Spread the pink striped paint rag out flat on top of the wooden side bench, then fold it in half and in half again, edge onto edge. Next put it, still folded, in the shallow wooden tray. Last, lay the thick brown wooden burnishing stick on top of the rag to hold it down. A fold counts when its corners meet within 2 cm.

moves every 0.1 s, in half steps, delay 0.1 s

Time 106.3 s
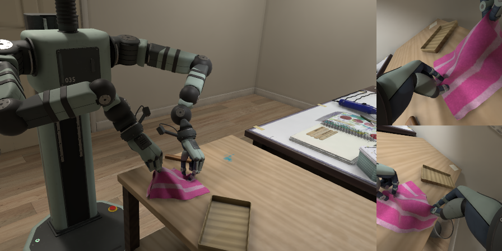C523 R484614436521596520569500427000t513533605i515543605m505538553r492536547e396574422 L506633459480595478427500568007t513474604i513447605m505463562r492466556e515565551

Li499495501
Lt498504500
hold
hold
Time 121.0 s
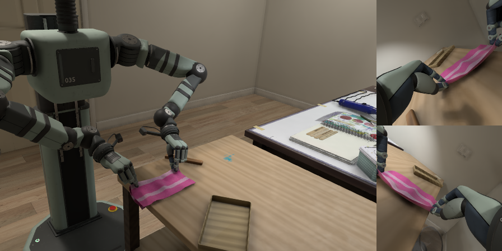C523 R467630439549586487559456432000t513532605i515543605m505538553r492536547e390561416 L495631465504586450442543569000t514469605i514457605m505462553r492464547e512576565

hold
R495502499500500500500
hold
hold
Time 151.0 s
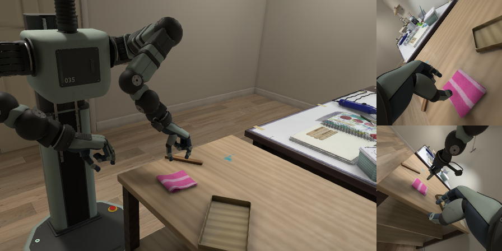C523 R449604421534594511588465532016t513520604i513559605m505537562r492533555e346543412 L498616456503599487411497455025t513486604i513435605m505463562r492466556e483528496

R452496477504508491500 L470504476507478500500e429520458
R475498489 L484504488504488500500
R492500498502502499500
hold
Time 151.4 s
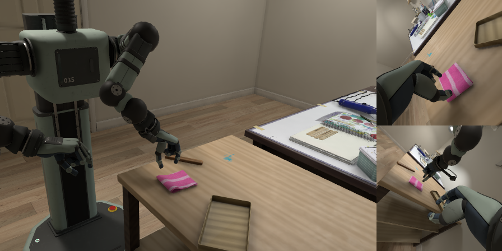C523 R439603415541591511587458524016t513520604i513559605m505537562r492533555e333547415 L491617450505600493419500441025t513486604i513435605m505463562r492466556e468532486

hold
hold
hold
hold
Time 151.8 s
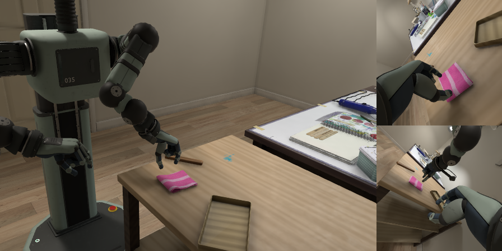C523 R439604415541591511587457524016t513520604i513559605m505537562r492533555e333547415 L491617450505600493419500441025t513486604i513435605m505463562r492466556e468532486

R502498503 L500498504
L501498506
hold
hold
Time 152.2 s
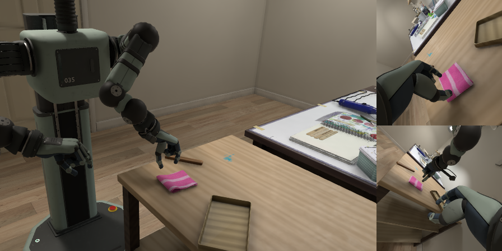C523 R439603415541591511587458524016t513520604i513559605m505537562r492533555e333547415 L491617451505600493419500441025t513486604i513435605m505463562r492466556e469532486

hold
L499522503502504499500e488514491
L498544504502510496500e480522486
L498552504502510496500e477528484
L498548504501508497500e478526485
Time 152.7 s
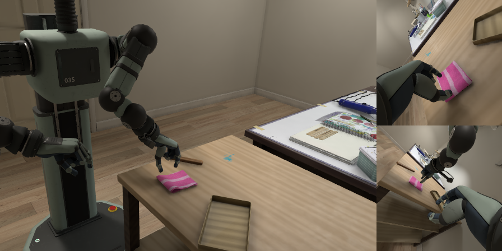C523 R439603415541591511587458524016t513520604i513559605m505537562r492533555e333547415 L491622451506600494417502444025t513486604i513435605m505463562r492466556e467534485

L499542503
L499534503
L500520504
hold
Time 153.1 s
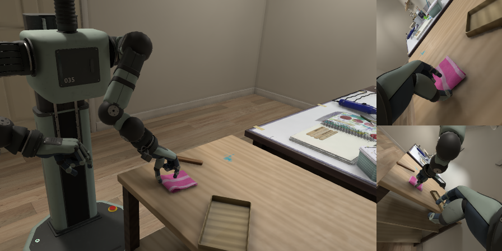C523 R439603415541591511587458524016t513520604i513559605m505537562r492533555e333547415 L491631451507600495416503447025t513486604i513435605m505463562r492466556e464539483

hold
hold
L501500502
L501502502
hold
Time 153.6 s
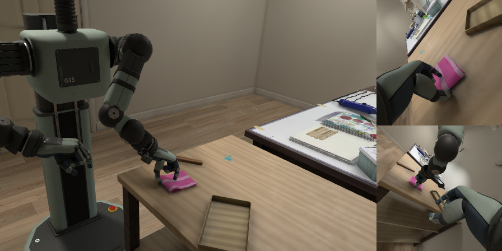C523 R439603415541591511587457524016t513520604i513559605m505537562r492533555e333547415 L491632451507600494416503447025t513486604i513435605m505463562r492466556e464540483

L499502503
L499502503
hold
hold
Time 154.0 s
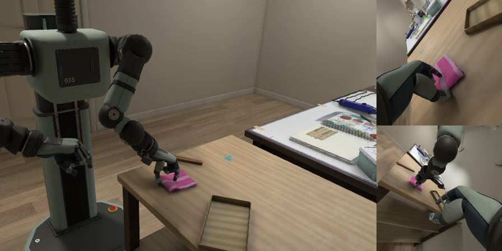C523 R439603415541591511587458524016t513520604i513559605m505537562r492533555e333547415 L491633451507600495416503447025t513486604i513435605m505463562r492466556e464540483

Lt500496500i500503500
Lt500495500i500504500
Lt500495500i500504500
L501502502t500496500i500504500
L501504502t500496500i500504500
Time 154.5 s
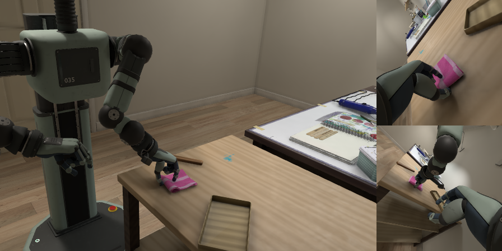C523 R439603415541591511587458524016t513520604i513559605m505537562r492533555e333547415 L491633451507600495416503447019t513482604i513438605m505463562r492466556e464540483

L499504503i500504500
L499506503t500496500i500505500
Lt500496500i500505500
Lt500496500i500505500
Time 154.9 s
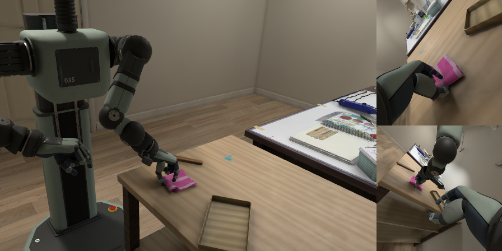C523 R439603415541591511587457524016t513520604i513559605m505537562r492533555e333547415 L491633451508600495416504446013t513478604i513441605m505463562r492466556e464541483

L497504502t500496500i500506500
Li501507500
L497506502t500496500i501508499
Lt500496500i501508499
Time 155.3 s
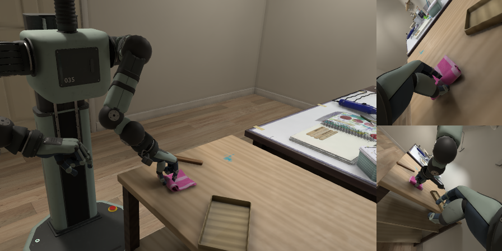C523 R439603415541591511587458524016t513520604i513559605m505537562r492533555e333547415 L491633451508600495416504446007t513474604i513445606m505463562r492466556e464541483

Li500505499
Lt500495500i500502500
hold
L497504502t499494500
Lt500494499i500502499
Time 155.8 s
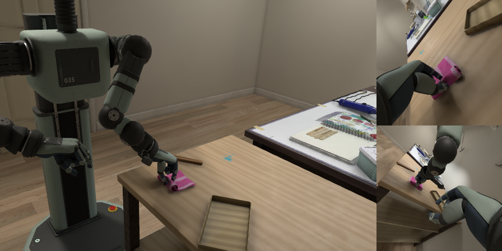C523 R439603415541591511587457524016t513520604i513559605m505537562r492533555e333547415 L491633451508600494416504446002t513470605i513446606m505463562r492466556e464541482

Lt500493499
Lt500492499
Lt500494499
L500506504t501487495i502514496m500500499r500500499
Lt502477489i504524491m500500497r500500497
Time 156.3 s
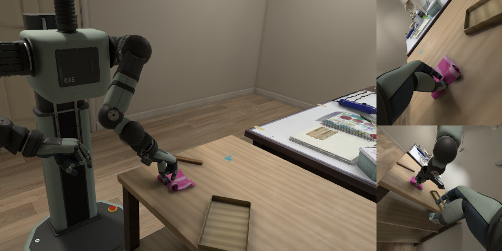C523 R439603415541591511587457524016t513520604i513559605m505537562r492533555e333547415 L491633450508600494416504447000t513466605i513447606m505463562r492466555e464541482

L500504504t504471484i506529486
Lm500500497
Lt504474486m500500497r500500498
Lr500500498
Li505525487m500500497r500500498
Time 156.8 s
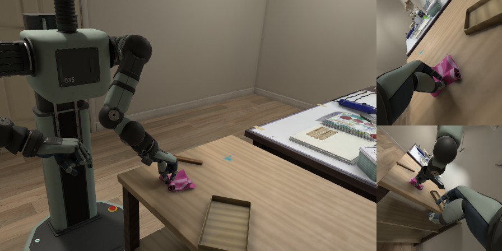C523 R439603415541591511587457524016t513520604i513559605m505537562r492533555e333547415 L491633451508600494416504446000t512463604i513451605m505463558r492466552e464541483

Lr500500498
L506490506502500499500m500500498r500500498
L515476514503502498500m500500498r500499498
L524462518505504497500m500500498r500499498
L527454519504504495500
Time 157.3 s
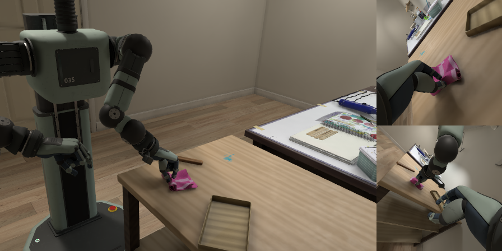C523 R439604415541591511587458524016t513520604i513559605m505537562r492533555e333547415 L493631452509600496415505447000t512463604i513451605m506463555r492466549e464539483

L527448514506506494500m500499498r500499499
L525444507508510491500r500499499
L526436497509516488500
L523428484510524485500r500499499
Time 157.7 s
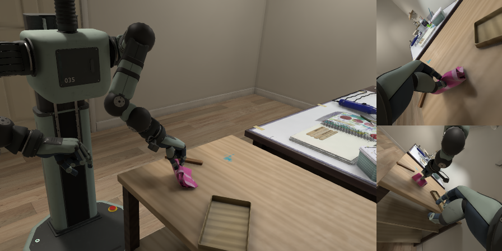C523 R439603415541591511587458524016t513520604i513559605m505537562r492533555e333547415 L498620454513599500413511452000t512463604i513451605m506462553r492465547e465531485

L523430473511528482500
L527440463511528482500e476494495
L535458452508530482500e495518491
L542478441506530483500e502536487
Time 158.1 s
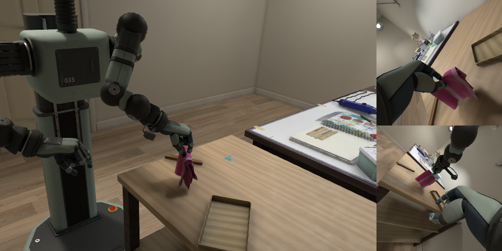C523 R439603415541590511587457524016t513520604i513559605m505537562r492533555e333547415 L504606448525597504408525470000t512463604i513451605m506462552r492464547e460525486

L547494433503530482500e503548485
L548504428502530483500e502558483
L547508426502530483500e500566484
L548508428499530482500e503570485
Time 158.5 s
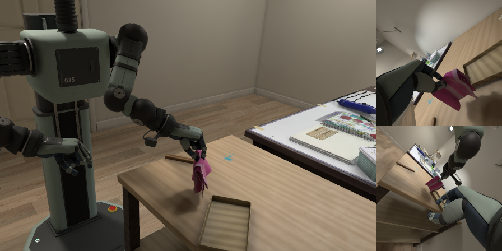C523 R439603415541591511587458524016t513520604i513559605m505537562r492533555e333547415 L514604434537593501408537492000t512463604i513451605m506462552r492464547e461534483

L548510428499530482500e507576492
Re503502498 L547510429500530484500e506590494
L541508439501524486500e503592498
Re503500498 L528504453498520489500e494590501
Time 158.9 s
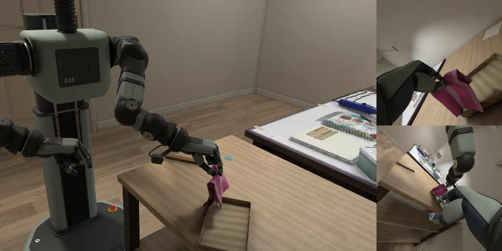C523 R439603415541591511587457524016t513520604i513559605m505537562r492533555e333547415 L524606417547588493413548511000t512463604i513451605m506462552r492464547e461549481

L517502474500512493500e490576506
L512496497500504496500e490540503
Le498516501
L501496506e500502500
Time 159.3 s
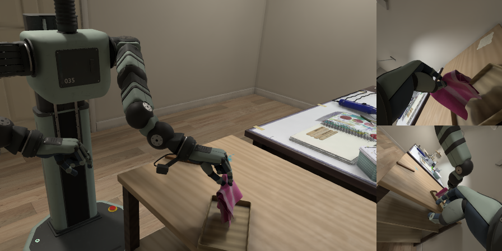C523 R439604415541591511587458524016t513520604i513559605m505537562r492533555e333547415 L529607410551585489417552519000t512463604i513451605m506462552r492464547e460564481

Le500504500
hold
hold
hold
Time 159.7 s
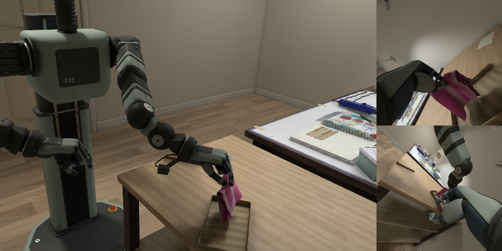C523 R439604415541591511587458524016t513520604i513559605m505537562r492533555e333547415 L529607410551585489417552520000t512463604i513451605m506462552r492464547e460564481

hold
hold
hold
hold
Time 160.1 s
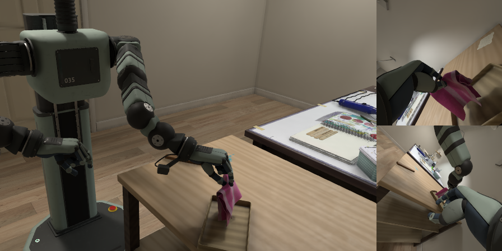C523 R439603415541591511587458524016t513520604i513559605m505537562r492533555e333547415 L529606410551585488417552520000t512463604i513451605m506462552r492464547e460564481

hold
hold
hold
hold
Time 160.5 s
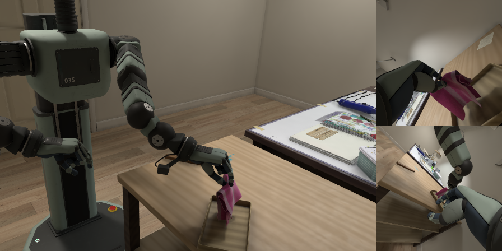C523 R439603415541591511587458524016t513520604i513559605m505537562r492533555e333547415 L529606410551585488417552520000t512463604i513451605m506462552r492464547e460564481

hold
L502498496497506499500
L518500499497502495500
Re503498498 L530502508499498494500e516508504
